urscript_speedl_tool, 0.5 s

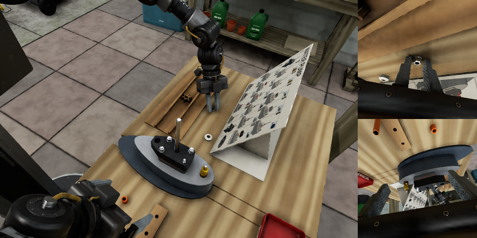R -87 477 160, 35 81 47, -80 0 60, 110. L 171 653 596, 16 88 -44, 94 0 34, 23. Base. Camera 1468, 4 77 63, 100 -5 0

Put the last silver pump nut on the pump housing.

speedl(in_tool([0.000, 0.000, 0.000, 0.00, 0.00, 0.00]), a=5) # right
rq_move(1) # right
speedl(in_tool([-0.005, -0.002, -0.001, -0.01, 0.00, -0.02]), a=5) # left
rq_move(255) # left
set_base([0.000, 0.000, 0.000])
